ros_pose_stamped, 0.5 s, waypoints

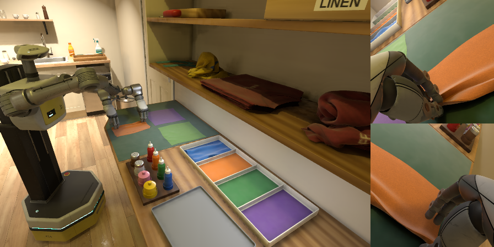R 470 74 28, -2 3 -100, 55 -83 -4, 38, tips 14 24 134, 25 78 135, 7 78 135, -11 43 71. L 639 173 25, 1 -1 -100, -58 81 -1, 0, tips 18 -46 135, 25 -61 135, 7 -58 135, -11 -47 60. Base. Camera 982 -1160 699, -2 89 -46, 100 3 2
right_pose: {position: {x: 0.4699, y: 0.0741, z: 0.0280}, orientation: {x: -0.957, y: -0.289, z: 0.004, w: 0.017}}
right_gripper: {position: 0.0380}
right_thumb: {thumb_x: 0.0141, thumb_y: 0.0236, thumb_z: 0.1343}
right_index: {index_x: 0.0253, index_y: 0.0777, index_z: 0.1349}
right_middle: {middle_x: 0.0071, middle_y: 0.0779, middle_z: 0.1350}
right_ring: {ring_x: -0.0105, ring_y: 0.0433, ring_z: 0.0710}
left_pose: {position: {x: 0.6394, y: 0.1729, z: 0.0254}, orientation: {x: -0.304, y: 0.953, z: -0.006, w: 0.003}}
left_gripper: {position: 0.0000}
left_thumb: {thumb_x: 0.0178, thumb_y: -0.0464, thumb_z: 0.1348}
left_index: {index_x: 0.0253, index_y: -0.0606, index_z: 0.1346}
left_middle: {middle_x: 0.0066, middle_y: -0.0576, middle_z: 0.1353}
left_ring: {ring_x: -0.0107, ring_y: -0.0470, ring_z: 0.0602}
base: {forward: 0.0000, left: 0.0000, turn_left: 0.000}

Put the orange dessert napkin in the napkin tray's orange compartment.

right_pose: {position: {x: 0.4648, y: 0.0825, z: 0.0333}, orientation: {x: -0.957, y: -0.288, z: 0.004, w: 0.018}}
right_gripper: {position: 0.0381}
right_thumb: {thumb_x: 0.0144, thumb_y: 0.0234, thumb_z: 0.1344}
right_index: {index_x: 0.0253, index_y: 0.0779, index_z: 0.1349}
right_middle: {middle_x: 0.0070, middle_y: 0.0780, middle_z: 0.1350}
right_ring: {ring_x: -0.0107, ring_y: 0.0433, ring_z: 0.0709}
left_pose: {position: {x: 0.6383, y: 0.1762, z: 0.0277}, orientation: {x: -0.304, y: 0.953, z: -0.006, w: 0.002}}
left_thumb: {thumb_x: 0.0195, thumb_y: -0.0649, thumb_z: 0.1270}
left_index: {index_x: 0.0241, index_y: -0.0540, index_z: 0.1322}
left_middle: {middle_x: 0.0058, middle_y: -0.0496, middle_z: 0.1314}
left_ring: {ring_x: -0.0106, ring_y: -0.0471, ring_z: 0.0602}
base: {forward: -0.0002, left: 0.0003, turn_left: 0.000}
